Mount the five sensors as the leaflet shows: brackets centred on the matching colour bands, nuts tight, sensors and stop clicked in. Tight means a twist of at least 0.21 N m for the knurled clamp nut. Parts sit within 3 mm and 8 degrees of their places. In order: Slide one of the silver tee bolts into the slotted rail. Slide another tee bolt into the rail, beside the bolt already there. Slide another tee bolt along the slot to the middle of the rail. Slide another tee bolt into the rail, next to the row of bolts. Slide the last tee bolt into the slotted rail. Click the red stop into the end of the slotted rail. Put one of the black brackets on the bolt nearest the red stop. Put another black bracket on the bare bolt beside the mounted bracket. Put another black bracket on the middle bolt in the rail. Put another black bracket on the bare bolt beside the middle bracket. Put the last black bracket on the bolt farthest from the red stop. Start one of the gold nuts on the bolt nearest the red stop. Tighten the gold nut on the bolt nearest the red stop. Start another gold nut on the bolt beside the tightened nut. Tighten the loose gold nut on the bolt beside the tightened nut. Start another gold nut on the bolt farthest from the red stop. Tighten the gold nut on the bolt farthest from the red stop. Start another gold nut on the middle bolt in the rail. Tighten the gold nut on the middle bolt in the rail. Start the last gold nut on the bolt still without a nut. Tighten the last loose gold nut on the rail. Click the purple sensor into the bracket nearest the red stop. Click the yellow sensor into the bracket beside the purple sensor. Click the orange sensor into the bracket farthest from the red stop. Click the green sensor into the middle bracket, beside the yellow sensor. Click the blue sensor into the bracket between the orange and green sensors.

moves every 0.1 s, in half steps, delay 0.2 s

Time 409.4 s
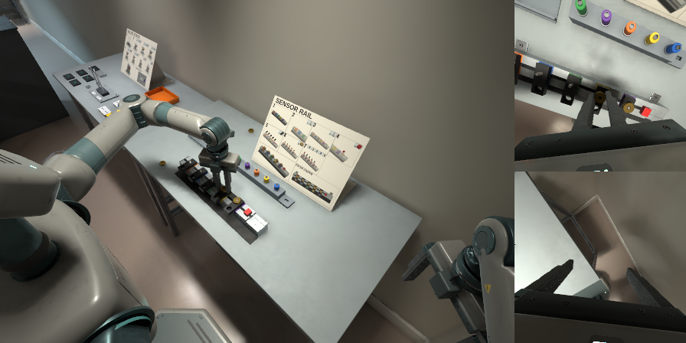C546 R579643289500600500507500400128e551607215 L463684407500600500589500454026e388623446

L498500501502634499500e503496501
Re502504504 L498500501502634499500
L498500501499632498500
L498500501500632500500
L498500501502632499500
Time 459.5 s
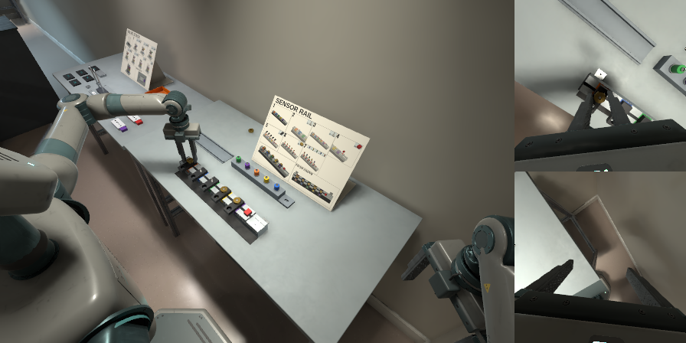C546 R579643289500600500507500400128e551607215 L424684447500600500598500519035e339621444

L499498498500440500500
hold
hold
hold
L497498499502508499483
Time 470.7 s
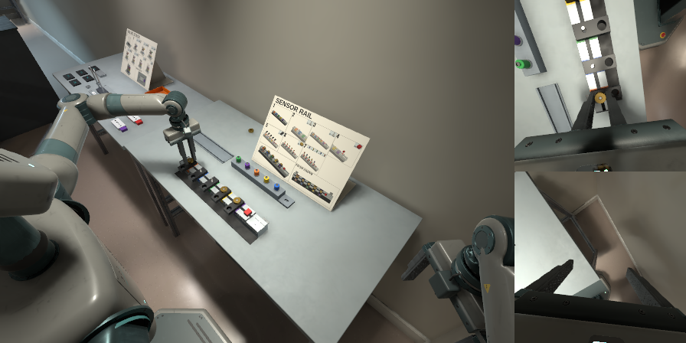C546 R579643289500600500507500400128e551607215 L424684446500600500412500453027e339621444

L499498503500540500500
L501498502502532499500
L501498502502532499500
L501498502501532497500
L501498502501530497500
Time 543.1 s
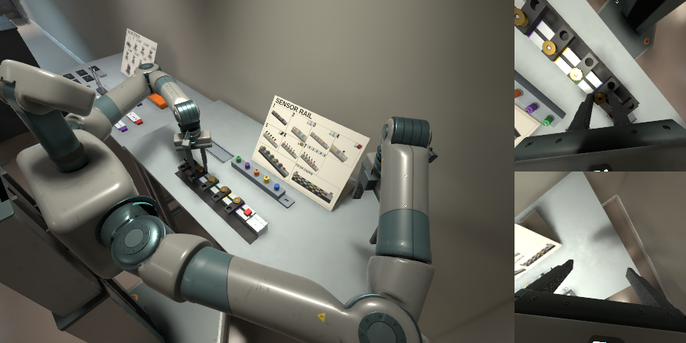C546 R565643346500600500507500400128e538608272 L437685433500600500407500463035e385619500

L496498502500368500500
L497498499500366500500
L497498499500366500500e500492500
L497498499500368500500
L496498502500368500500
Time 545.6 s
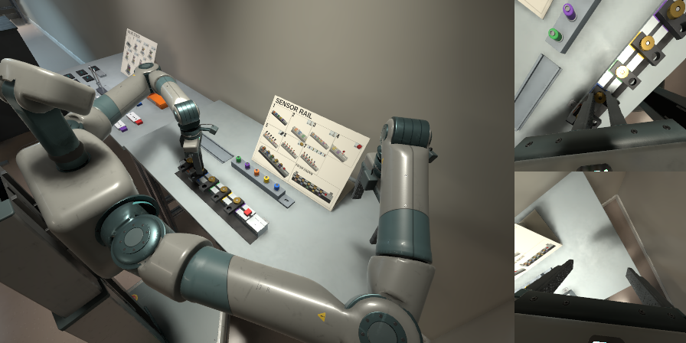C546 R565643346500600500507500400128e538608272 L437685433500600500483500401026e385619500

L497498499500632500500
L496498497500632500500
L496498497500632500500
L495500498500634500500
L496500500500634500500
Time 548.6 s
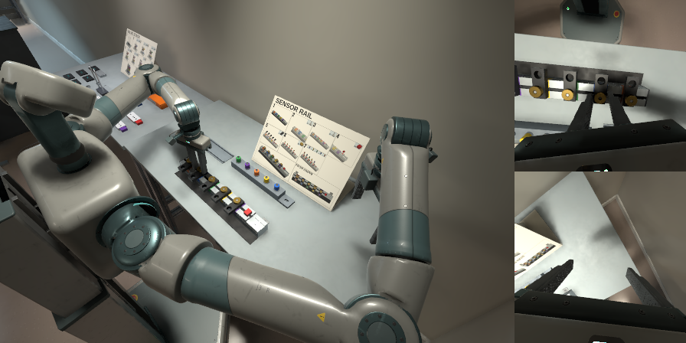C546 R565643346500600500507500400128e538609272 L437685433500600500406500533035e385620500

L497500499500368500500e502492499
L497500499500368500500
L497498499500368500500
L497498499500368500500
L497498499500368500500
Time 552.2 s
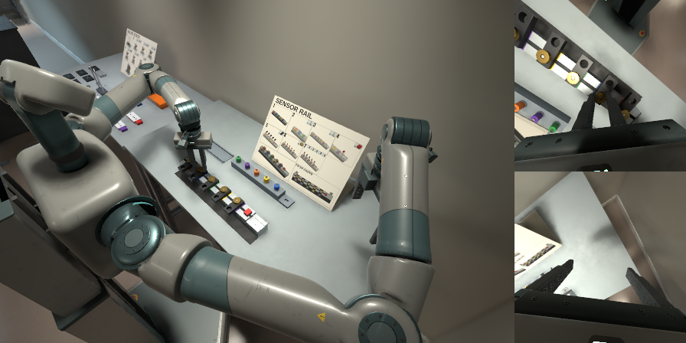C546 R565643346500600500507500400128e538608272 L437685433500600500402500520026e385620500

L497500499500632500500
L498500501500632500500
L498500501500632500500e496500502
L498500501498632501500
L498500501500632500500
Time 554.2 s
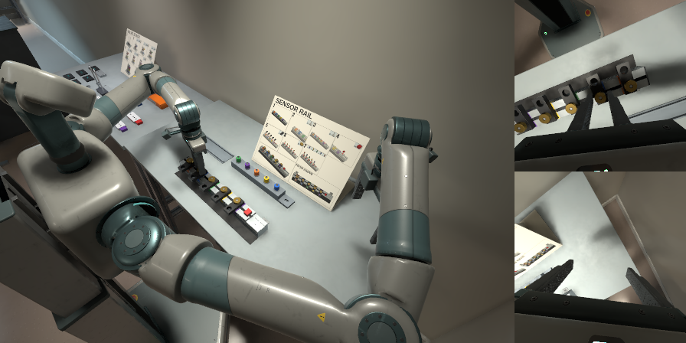C546 R566643346500600500507500400128e538608272 L437685433500600500432500573035e385620500

L498498501500368500500
L497498499500368500500
L497498499500368500500
L497500499500368500500
L498500501500368500500e500494500
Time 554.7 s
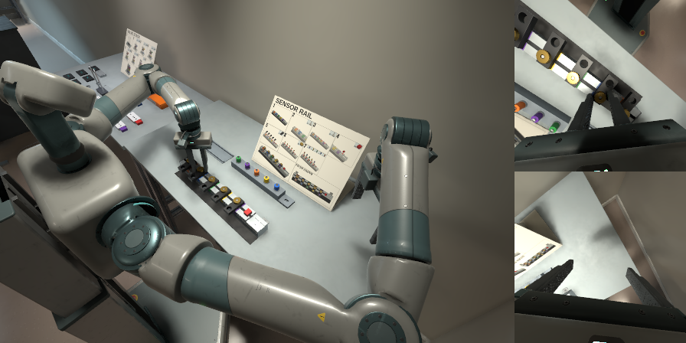C546 R565643346500600500507500400128e538608272 L437685433500600500402500479035e385620500

L498500501500368500500
L498498501500368500500
L496498500500368500500
L496498500500370500500
L497498499499370498500
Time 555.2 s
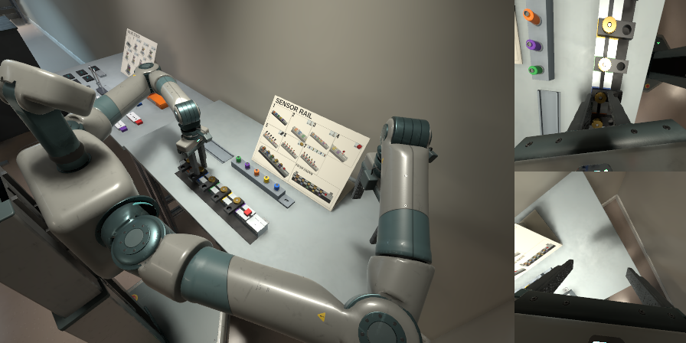C546 R565643346500600500507500400128e538608272 L437685433500600500468500405035e385619500

L497498499499368498500
L497498499500368500500
L497500499500368500500e504496498
L497500499500370500500
L497500499500400500500
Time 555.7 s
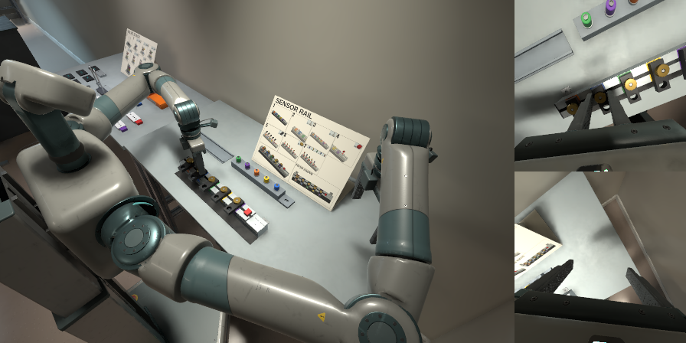C546 R565643346500600500507500400128e538608272 L437685433500600500564500423035e385619500

L496498500500446500500
hold
hold
L498498501499500498500
hold
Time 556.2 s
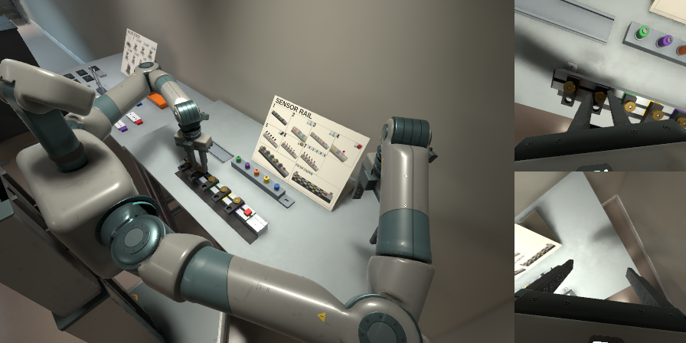C546 R565643346500600500507500400128e538608272 L437685433500600500595500468035e385618500

L497500499500502500483
L497500499500534500500
L497500499500580500500
L497500499500618500500
L497500499500634500500
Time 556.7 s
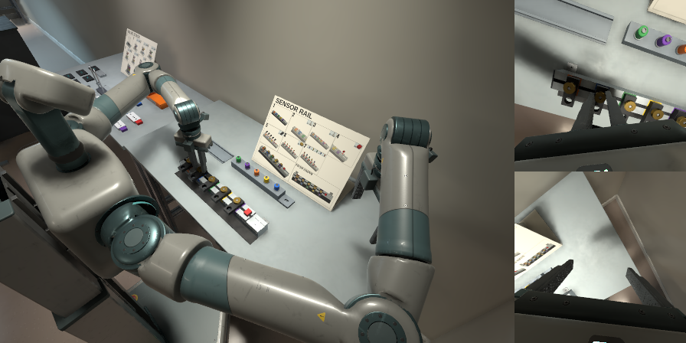C546 R565643346500600500507500400128e538608272 L437685433500600500590500457027e385618500

L497500499500638500500e498500501
L497500499500638500500
L497500499500638500500
L497500499500638500500
L497500499500638500500
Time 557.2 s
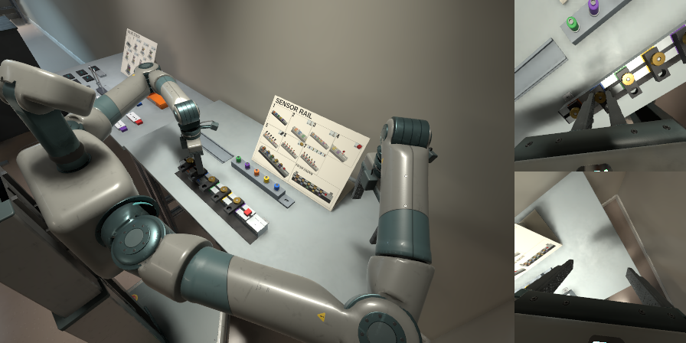C546 R565643346500600500507500400128e538608272 L437685433500600500510500400027e385619500

L497500499500638500500
L497500499500638500500e502500499
L497500499500638500500
L497500499500638500500
L498500501500638500500
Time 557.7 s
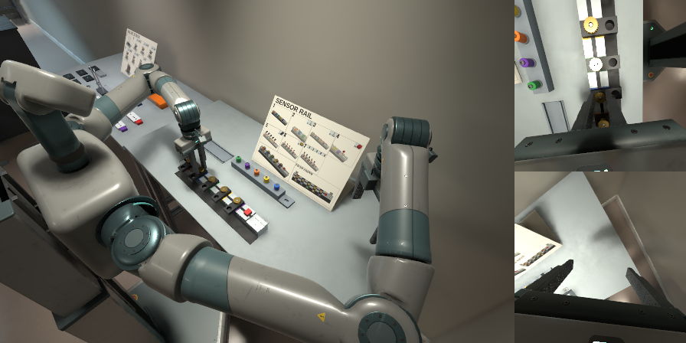C546 R565643346500600500507500400128e538608272 L437685433500600500417500444027e385619500

L498500501500638500500
L498500501500638500500
L497500499499638498500
L497500499499638498500
L497500499500638500500e500500500
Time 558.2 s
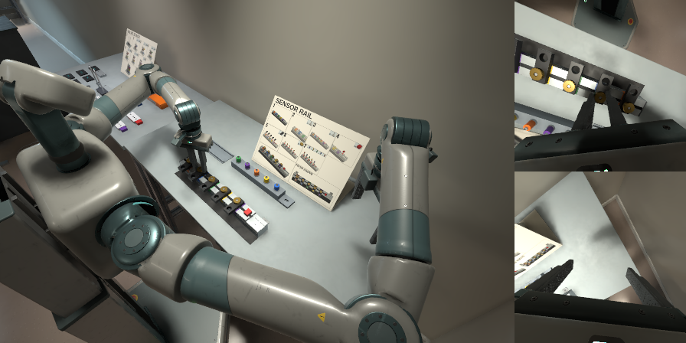C546 R565643346500600500507500400128e538608272 L437685433500600500412500547027e385620500

L498500501500638500500
L498498501500638500500
L498498501500636500500
L498500501500636500500
L498500501500636500500
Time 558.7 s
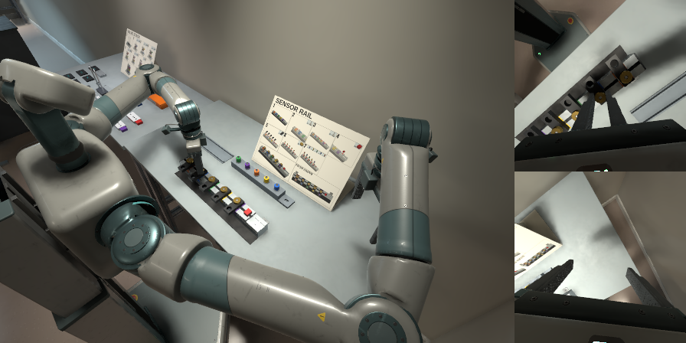C546 R565643346500600500507500400128e538608272 L437685433500600500500500600027e385621500

L498500501500606500500
L497500499500562500515
L497500499500492500508
L497498499500426500500e497494504
L497498499500382500500
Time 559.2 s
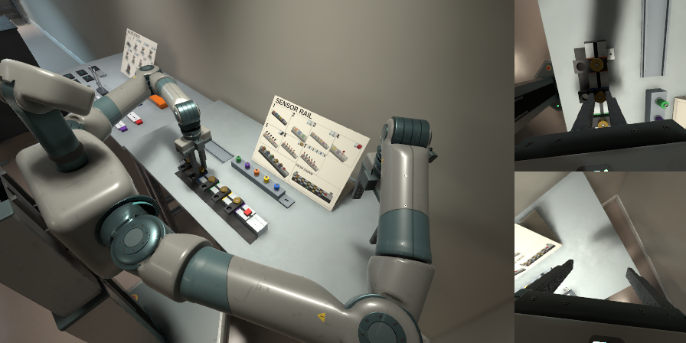C546 R565643346500600500507500400128e538608272 L437685433500600500570500571041e385621500

L496498502500366500500
L497498499500364500500
L497498499502362499500
L497498499502362499500
L498498501502362499500
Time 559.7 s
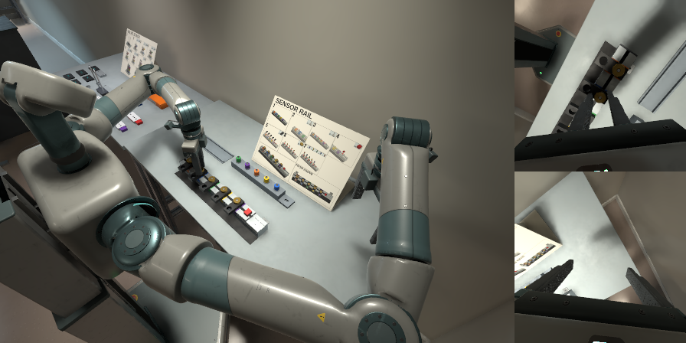C546 R565643346500600500507500400128e538609272 L437685433500600500487500599035e385620500

L496498502499364498500
L496498502499362498500
L496498500499362498500
L497498499500362500500e503492501
L497498499500364500500
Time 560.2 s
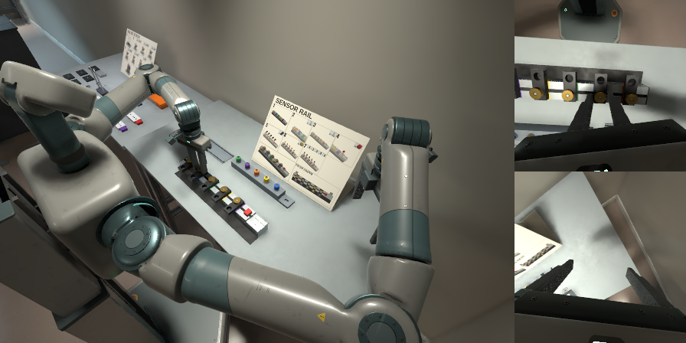C546 R565643346500600500507500400128e538609272 L437685433500600500407500536035e385620500

L499498498500364500500
L497500499500362500500
L497500499500362500500
L498498501500362500500
L497498499500362500500
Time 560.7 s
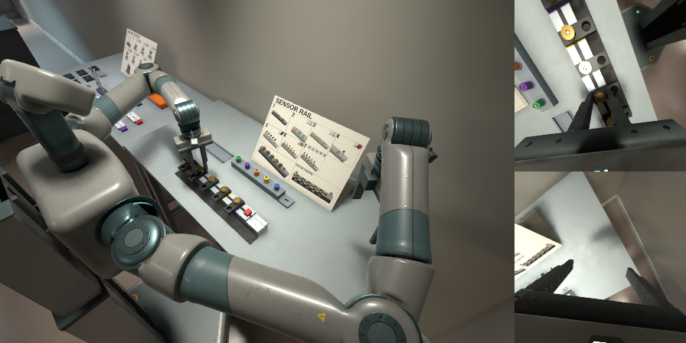C546 R565643346500600500507500400128e538608272 L437685433500600500424500435035e385619500

L497498499499362498500
L497498499499362498500e496496502
L498498501499362498500
L498498501500364500500
L496500500498364501500
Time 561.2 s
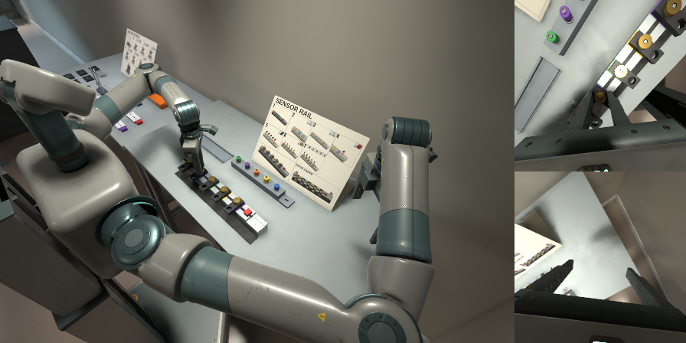C546 R565643346500600500507500400128e538608272 L437685433500600500521500402035e385619500

L496500500498364501500e499496498
L497498499500396500500
L498498501500442500500
hold
hold
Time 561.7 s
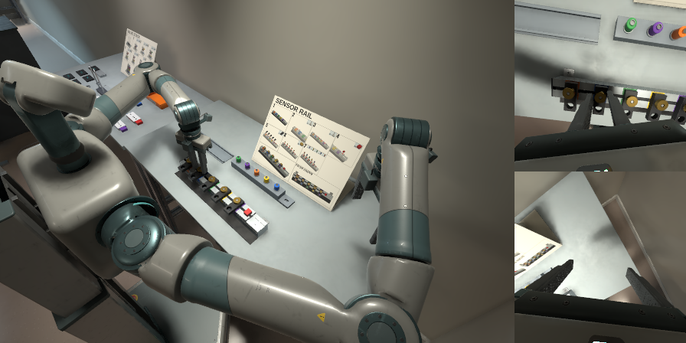C546 R565643346500600500507500400128e538609272 L437685433500600500592500461035e385618500

hold
L497498499500548500477
L497498499500596500500
L497498499500628500500
L497498499500636500500
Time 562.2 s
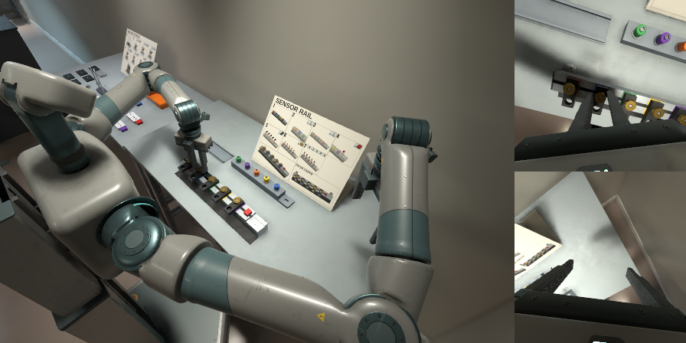C546 R565643346500600500507500400128e538609272 L437685433500600500587500451027e385618500

L496498500500638500500e500504500
L496498500500638500500
L496498500500636500500
L496500500500636500500
L497498499500636500500e501502502
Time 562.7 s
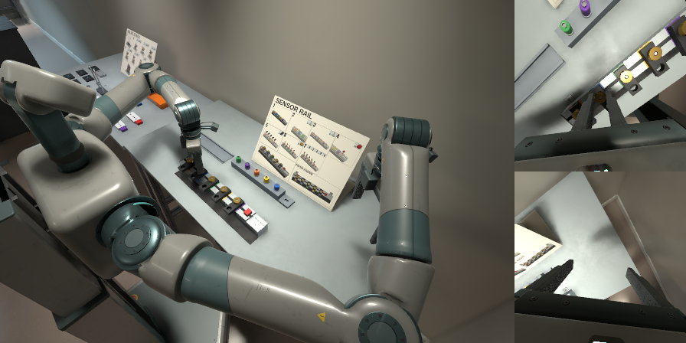C546 R565643346500600500507500400128e538608272 L437685433500600500500500400027e385619500

L497498499500638500500
L497498499500638500500
L497498499500638500500
L498498501500636500500e500502500
L498498501500636500500
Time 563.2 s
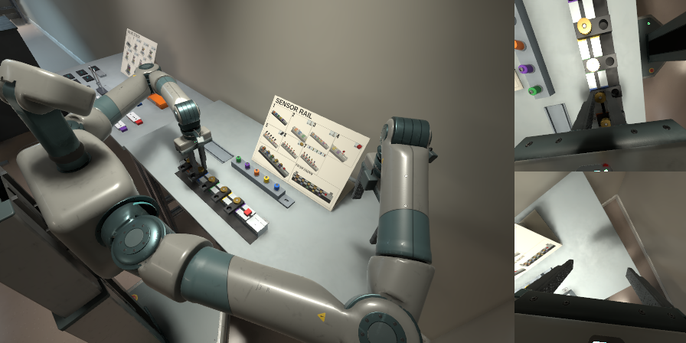C546 R565643346500600500507500400128e538608272 L437685433500600500412500452027e385620500

L498498501500636500500
L498498501500638500500
L498498501500638500500
L498500501500638500500e500498500
L497500499500636500500
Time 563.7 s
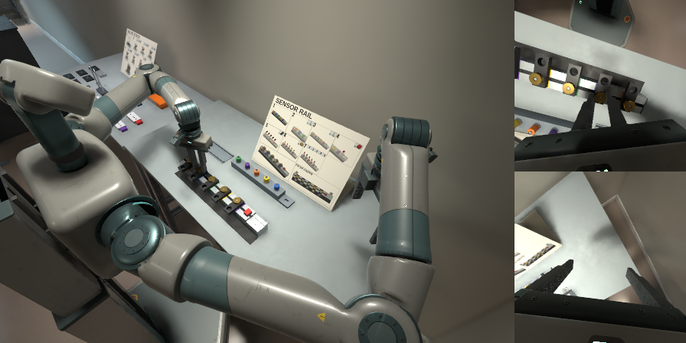C546 R565643346500600500507500400128e538608272 L437685433500600500415500553027e385621500

L497500499500636500500
L497498499500638500500
L497498499500638500500
L497498499500638500500
L497498499500630500500
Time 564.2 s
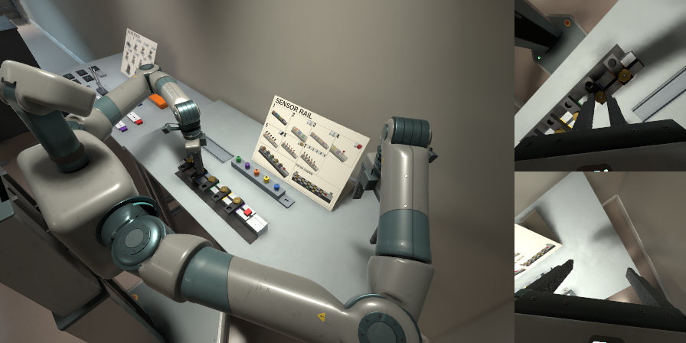C546 R565643346500600500507500400128e538608272 L437685433500600500506500600026e385621500

L497498499500592500500
L497498499500548500500
hold
L497498499500506500500
hold
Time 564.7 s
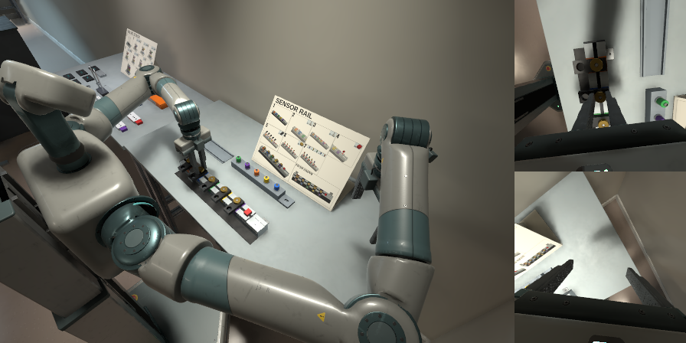C546 R565643346500600500507500400128e538608272 L437685433500600500571500571026e385621500

L497498499500500500514
L497498499500488500509
L498498501500472500500
L496500502500460500500
L496500502500456500500e496494502
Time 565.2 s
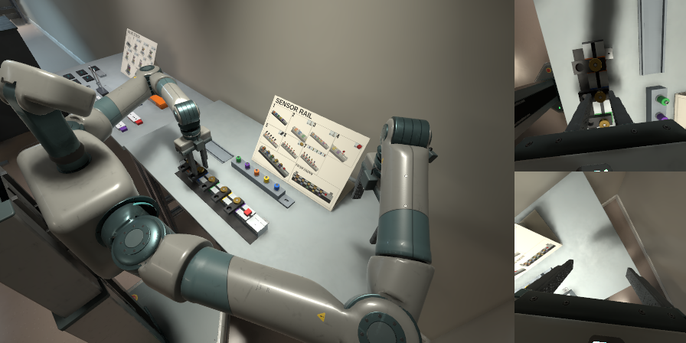C546 R565643346500600500507500400128e538608272 L437684433500600500568500573040e386621500

L496500500500456500500
L497498499499452498500
L497500499499426498500
L497498499500396500500
L497498499500376500500
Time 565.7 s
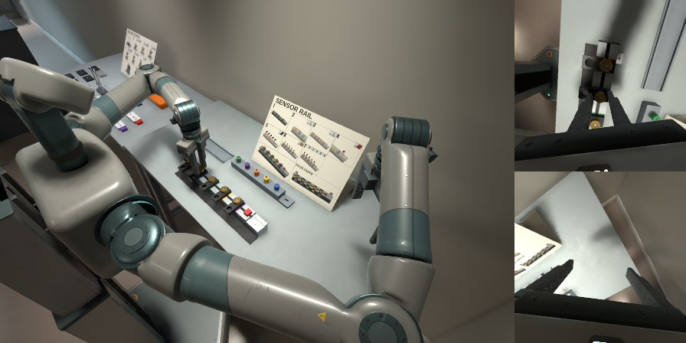C546 R565643346500600500507500400128e538608272 L437685433500600500538500592035e385621500

L497498499500370500500
L497498499500368500500
L496498500500368500500e500494500
L496500500500368500500
L498500501500368500500
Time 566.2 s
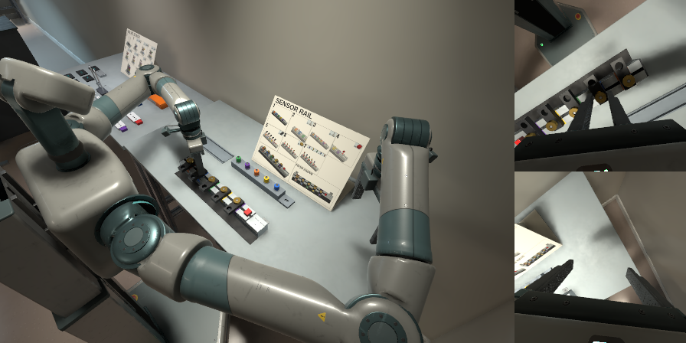C546 R565643346500600500507500400128e538608272 L437685433500600500446500584035e385621500

L498498501500368500500
L498498501500374500500
L497498499502414499500
L497498499502458499500
L497498499500488500500
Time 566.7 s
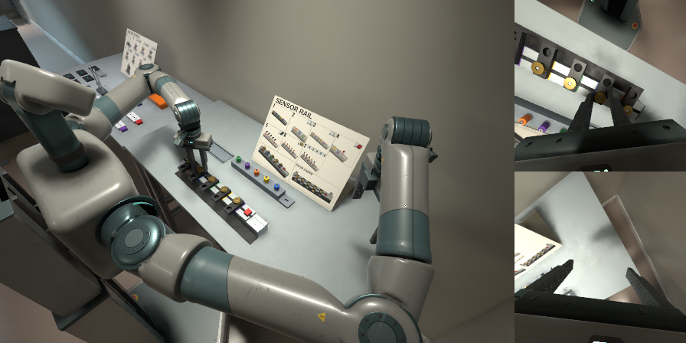C546 R565643346500600500507500400128e538608272 L437685433500600500400500500035e385620500

hold
hold
L497498499500544500477
L497498499500586500500
L497500499500614500500e502498499
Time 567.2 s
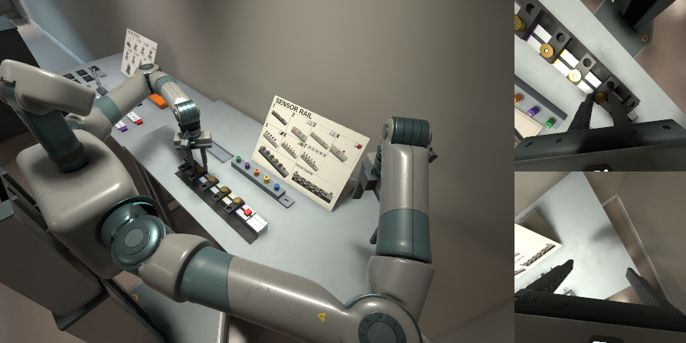C546 R565643346500600500507500400128e538608272 L437685433500600500400500490035e385620500

L497500499499620498500
L497500499499612498500
L497500499500598500500
L498498501500500500500
L498498501
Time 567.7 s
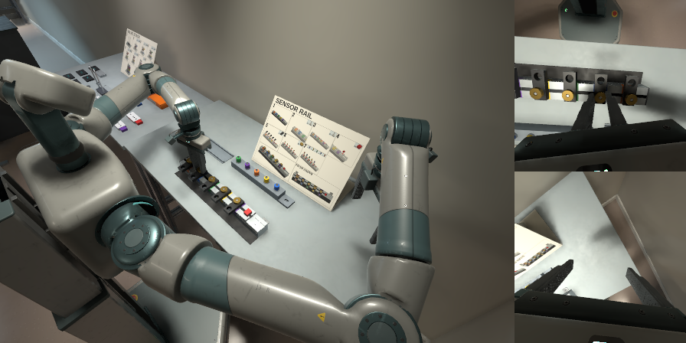C546 R565643346500600500507500400128e538608272 L437685433500600500426500567028e385620500

hold
hold
hold
L497498499500504500500
L497498499500530500500
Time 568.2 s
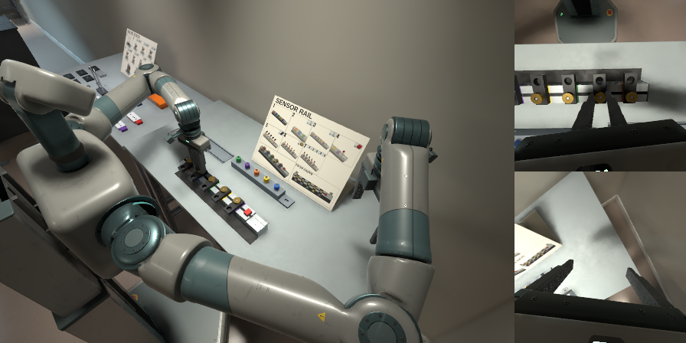C546 R565643346500600500507500400128e538608272 L437685433500600500421500562027e385620500

L497498499500562500500
L497498499500582500500
L497498499500584500500
L497498499499558498500
L497500499499530498500
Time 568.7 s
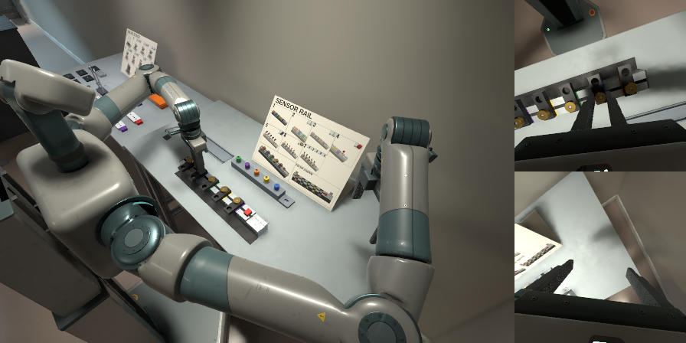C546 R565643346500600500507500400128e538608272 L436684433500600500454500589027e385621500

hold
hold
hold
L497500499500500500514
hold
hold
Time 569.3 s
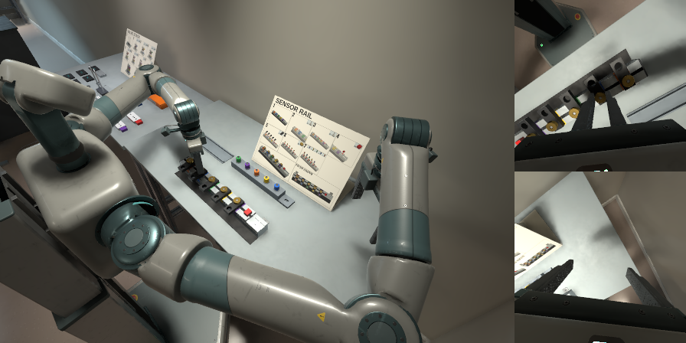C546 R565643346500600500507500400128e538608272 L436684433500600500465500594026e385621500

L498498501
L498494501
L498480501500498500500
L503464501500490500500
L515462504500460500500e511466495
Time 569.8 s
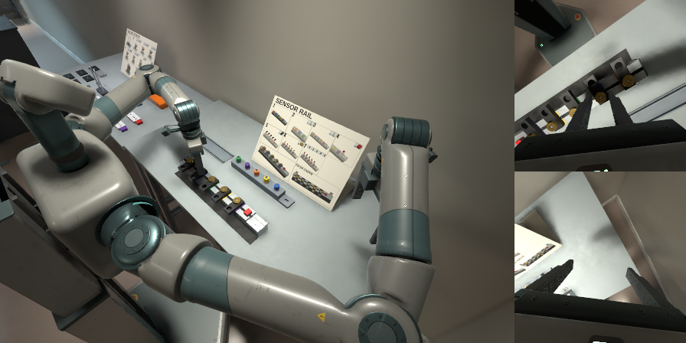C546 R565643346500600500507500400128e538608272 L437684433500600500465500594040e385620500

L532470507500428500500
L543484511500406500500
L546492514500398500500
L546498514500394500500
L544500513501394497500
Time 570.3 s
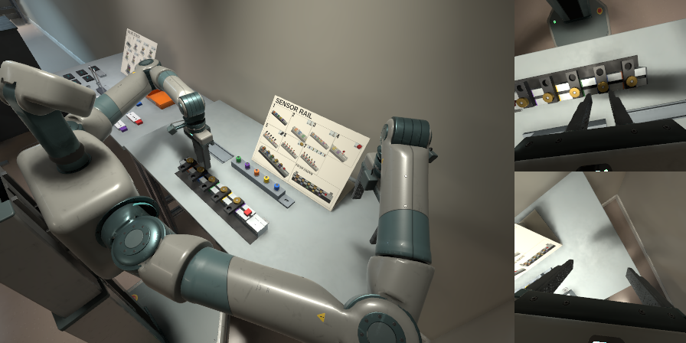C546 R566643346500600500507500400128e538608272 L444678435500600500423500563040e389615499

L545500512501394497500
L545500512502394499500
L546500514500394500500e526494490
L548500513500394500500e526490490
L546498514501394497500
